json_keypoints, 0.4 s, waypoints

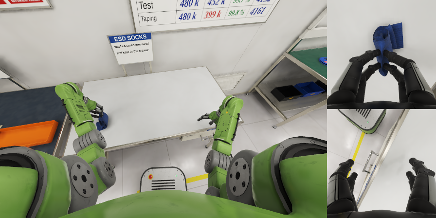R 416 -325 847, -3 17 -98, 79 61 8, 126, tips 18 -71 147, 18 71 147, -18 71 147, -18 -71 147. L 512 435 891, 4 -14 -99, -21 97 -15, 3, tips 18 10 146, 18 -9 147, -18 -7 148, -18 11 147. Base. Camera 104 -2 1551, 55 -2 -83, -3 -100 0
{"right": {"points": [419.2, -345.8, 965.6, 358.3, -369.5, 841.3, 473.7, -280.7, 853.7], "thumb": [18.5, -71.2, 146.7], "index": [18.4, 71.5, 146.5], "middle": [-18.4, 70.9, 147.0], "ring": [-18.4, -71.1, 147.0]}, "left": {"points": [507.7, 451.8, 1009.5, 510.1, 445.8, 889.1, 514.9, 424.1, 892.4], "thumb": [18.2, 9.7, 146.3], "index": [18.4, -8.9, 147.5], "middle": [-18.4, -7.0, 147.6], "ring": [-18.4, 11.5, 146.7]}, "base": [0.0, 0.0, 0.000]}

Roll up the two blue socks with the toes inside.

{"right": {"points": [419.0, -345.7, 965.7, 358.1, -369.3, 841.4, 473.4, -280.6, 853.8], "thumb": [18.5, -71.1, 146.8], "index": [18.4, 71.8, 146.6], "middle": [-18.4, 71.6, 146.7], "ring": [-18.4, -71.0, 147.0]}, "left": {"points": [480.2, 528.0, 971.6, 494.8, 496.0, 856.5, 501.8, 478.8, 863.9], "thumb": [18.4, -4.4, 139.3], "index": [18.4, 13.9, 135.8], "middle": [-18.4, 15.4, 135.0], "ring": [-18.4, -10.5, 136.7]}, "base": [-0.1, 0.0, 0.000]}
